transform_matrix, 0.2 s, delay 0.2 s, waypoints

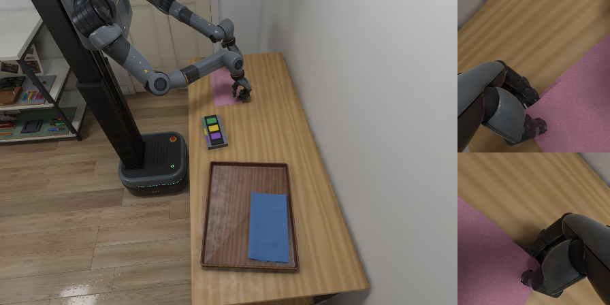R 583 -110 32, -37 0 -93, 93 8 -37, 17, tips 17 32 123, 25 65 126, 6 66 126, -13 41 62. L 573 122 33, -38 0 -93, -92 8 38, 17, tips 17 -31 124, 25 -64 125, 6 -65 125, -13 -41 63. Base. Camera 437 -1127 953, 6 58 -81, 99 -11 -1
right matrix: -0.073 0.926 -0.370 0.583 0.997 0.078 -0.003 -0.110 0.026 -0.369 -0.929 0.032; gripper: 0.017; thumb: 0.017 0.032 0.123; index: 0.025 0.065 0.126; middle: 0.006 0.066 0.126; ring: -0.013 0.041 0.062
left matrix: -0.077 -0.923 -0.376 0.573 -0.997 0.081 0.004 0.122 0.027 0.375 -0.927 0.033; gripper: 0.017; thumb: 0.017 -0.031 0.124; index: 0.025 -0.064 0.125; middle: 0.006 -0.065 0.125; ring: -0.013 -0.041 0.063
base: 0.000 0.000 0.000

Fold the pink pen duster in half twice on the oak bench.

right matrix: -0.073 0.926 -0.369 0.589 0.997 0.078 -0.003 -0.110 0.026 -0.368 -0.929 0.035; gripper: 0.044; thumb: 0.017 0.016 0.123; index: 0.026 0.075 0.124; middle: 0.006 0.077 0.124; ring: -0.013 0.041 0.067
left matrix: -0.076 -0.925 -0.372 0.580 -0.997 0.080 0.003 0.121 0.027 0.371 -0.928 0.036; gripper: 0.043; thumb: 0.017 -0.017 0.123; index: 0.026 -0.076 0.125; middle: 0.006 -0.076 0.124; ring: -0.013 -0.040 0.067
